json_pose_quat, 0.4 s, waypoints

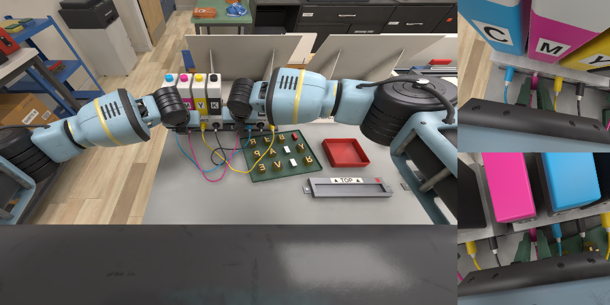R 593 -35 40, 39 0 -92, 1 -100 0, 13. L 587 150 43, 48 1 -88, 1 -100 0, 13. Base. Head 0 54. Camera 148 0 494, 58 0 -81, 0 -100 0
{"right": {"position": [0.593, -0.035, 0.040], "rotation": [0.000, 0.980, 0.003, 0.198], "gripper": 0.013}, "left": {"position": [0.587, 0.150, 0.043], "rotation": [0.001, -0.968, -0.005, -0.250], "gripper": 0.013}, "base": [0.000, 0.000, 0.000], "head": [0.000, 0.948]}

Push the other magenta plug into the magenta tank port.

{"right": {"position": [0.590, -0.034, 0.040], "rotation": [0.000, 0.981, 0.005, 0.194], "gripper": 0.000}, "left": {"position": [0.594, 0.149, 0.042], "rotation": [-0.001, -0.968, -0.003, -0.251], "gripper": 0.000}, "head": [0.000, 0.947]}
